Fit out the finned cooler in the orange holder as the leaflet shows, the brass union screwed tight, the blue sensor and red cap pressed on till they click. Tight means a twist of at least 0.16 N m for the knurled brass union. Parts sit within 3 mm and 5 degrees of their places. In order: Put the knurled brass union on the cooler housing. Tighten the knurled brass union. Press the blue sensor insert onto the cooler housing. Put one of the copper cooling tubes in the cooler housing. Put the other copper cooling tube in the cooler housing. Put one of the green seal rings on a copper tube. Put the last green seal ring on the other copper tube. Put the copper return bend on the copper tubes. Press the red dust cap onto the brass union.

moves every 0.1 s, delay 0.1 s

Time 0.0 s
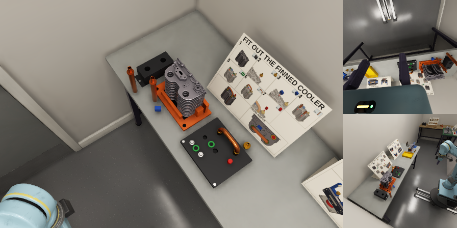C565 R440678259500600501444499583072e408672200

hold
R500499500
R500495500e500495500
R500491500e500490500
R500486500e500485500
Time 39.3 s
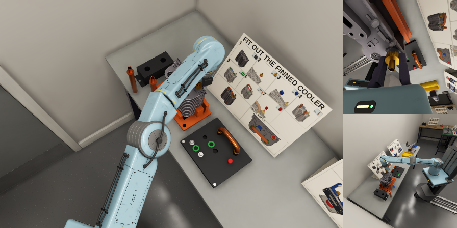C565 R533723380501600500597499522029e489678313

hold
R499501501
R499501501500499501511
R501501501
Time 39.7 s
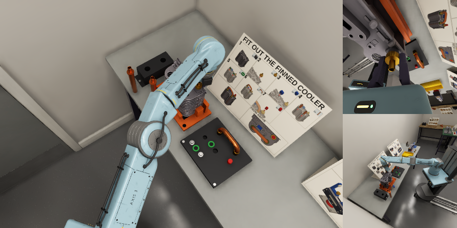C565 R533723380500600500598500521029e489678313

R502501502500498500500
R503500503501489499500
R502500504503478499500
R499499505503464499500
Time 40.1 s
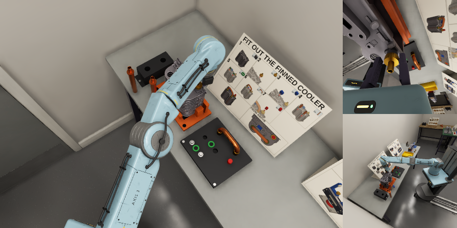C565 R534723381501600501595499532040e490679312

R495499506502453498500e496498502
R494499507501449497500
R493500506500448497500
R492499504499448498500
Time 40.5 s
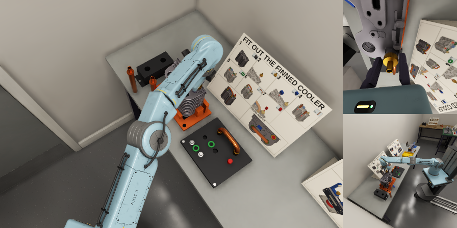C565 R532723384502600505553495585040e489678312

R491500502498448498500
R491501500497449499500
R491501498497448500500
R493501496497448500500
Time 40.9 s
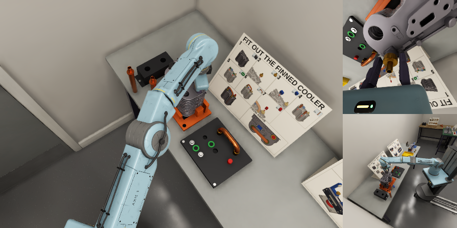C565 R528723385501600503477498597040e488677312

R492500495497448500500
R493499494499448500500
R495500493500449500500
R496499492500448500500
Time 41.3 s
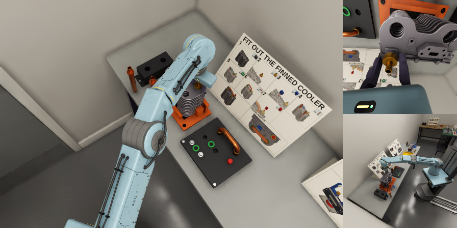C565 R526723382500600500415500552040e487672311

R497500492500448500500e496483495
R500500491500449500500
R501499491500449500500
R504499492500449500500
